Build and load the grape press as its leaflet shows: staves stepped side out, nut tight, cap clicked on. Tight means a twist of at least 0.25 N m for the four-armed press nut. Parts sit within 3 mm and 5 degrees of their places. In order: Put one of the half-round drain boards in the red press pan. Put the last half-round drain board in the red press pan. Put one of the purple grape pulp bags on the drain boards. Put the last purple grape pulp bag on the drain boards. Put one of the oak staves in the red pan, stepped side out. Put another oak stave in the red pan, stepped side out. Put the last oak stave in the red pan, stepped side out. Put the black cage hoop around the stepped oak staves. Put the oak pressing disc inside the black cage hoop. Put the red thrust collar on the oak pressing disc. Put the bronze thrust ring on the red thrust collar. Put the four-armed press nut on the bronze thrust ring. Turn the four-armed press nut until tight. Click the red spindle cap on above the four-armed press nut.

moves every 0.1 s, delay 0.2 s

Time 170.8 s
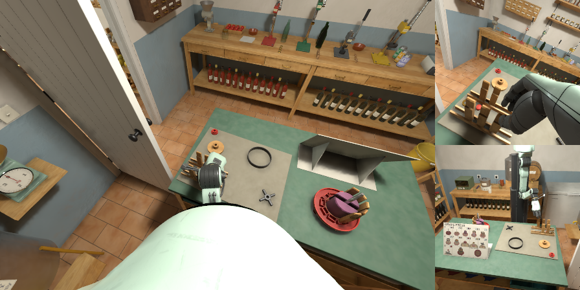C554 R490680341477597511541500591019t519537649i530575650m508575650r487549579e502667230

hold
hold
hold
hold
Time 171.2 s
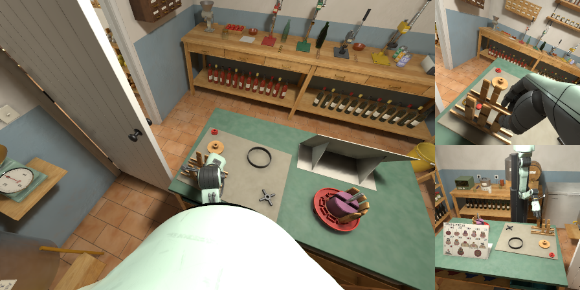C554 R490681341477597511541500591019t519537649i530575650m508575650r487549579e502667229

hold
R500508501t500498500i500503500m500502500
R501516502500501501500
R501519501
R500516500
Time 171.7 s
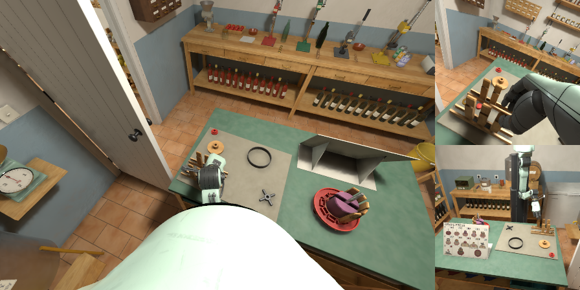C554 R490684341477597510541500591021t519536649i530576650m508576650r487549579e502667229

R500509500
R500503500
hold
hold
